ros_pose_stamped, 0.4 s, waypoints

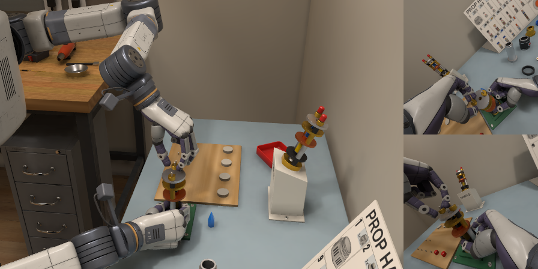R 539 -107 864, 5 93 -36, 99 -1 12, 7, tips 22 31 124, 17 63 125, 6 43 72, -10 40 64, -21 39 58. L 537 -82 967, 2 0 -100, -98 20 -2, 16, tips 15 -31 124, 24 -62 125, 6 -62 125, -10 -41 60, -22 -39 55. Base. Camera 677 -840 1475, -9 86 -50, 99 11 1
right_pose: {position: {x: 0.5393, y: -0.1068, z: 0.8642}, orientation: {x: -0.561, y: -0.603, z: -0.437, w: 0.363}}
right_gripper: {position: 0.0075}
right_thumb: {thumb_x: 0.0219, thumb_y: 0.0305, thumb_z: 0.1238}
right_index: {index_x: 0.0170, index_y: 0.0626, index_z: 0.1249}
right_middle: {middle_x: 0.0058, middle_y: 0.0434, middle_z: 0.0721}
right_ring: {ring_x: -0.0101, ring_y: 0.0400, ring_z: 0.0645}
right_little: {little_x: -0.0211, little_y: 0.0389, little_z: 0.0582}
left_pose: {position: {x: 0.5371, y: -0.0817, z: 0.9667}, orientation: {x: -0.634, y: 0.773, z: -0.006, w: 0.008}}
left_gripper: {position: 0.0157}
left_thumb: {thumb_x: 0.0147, thumb_y: -0.0315, thumb_z: 0.1244}
left_index: {index_x: 0.0238, index_y: -0.0621, index_z: 0.1253}
left_middle: {middle_x: 0.0063, middle_y: -0.0623, middle_z: 0.1251}
left_ring: {ring_x: -0.0098, ring_y: -0.0407, ring_z: 0.0597}
left_little: {little_x: -0.0217, little_y: -0.0391, little_z: 0.0547}
base: {forward: 0.0000, left: 0.0000, turn_left: 0.000}

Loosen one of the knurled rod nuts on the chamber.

right_pose: {position: {x: 0.5390, y: -0.1069, z: 0.8509}, orientation: {x: -0.566, y: -0.604, z: -0.426, w: 0.364}}
right_gripper: {position: 0.0083}
right_thumb: {thumb_x: 0.0148, thumb_y: 0.0296, thumb_z: 0.1239}
right_index: {index_x: 0.0150, index_y: 0.0634, index_z: 0.1251}
right_middle: {middle_x: 0.0062, middle_y: 0.0434, middle_z: 0.0719}
right_ring: {ring_x: -0.0103, ring_y: 0.0402, ring_z: 0.0643}
right_little: {little_x: -0.0210, little_y: 0.0393, little_z: 0.0576}
left_pose: {position: {x: 0.5398, y: -0.0806, z: 0.9654}, orientation: {x: -0.286, y: 0.958, z: -0.007, w: 0.004}}
left_gripper: {position: 0.0159}
left_thumb: {thumb_x: 0.0148, thumb_y: -0.0317, thumb_z: 0.1243}
left_index: {index_x: 0.0238, index_y: -0.0622, index_z: 0.1253}
left_middle: {middle_x: 0.0063, middle_y: -0.0621, middle_z: 0.1252}
left_ring: {ring_x: -0.0098, ring_y: -0.0407, ring_z: 0.0646}
left_little: {little_x: -0.0212, little_y: -0.0391, little_z: 0.0565}
base: {forward: -0.0001, left: 0.0000, turn_left: 0.000}
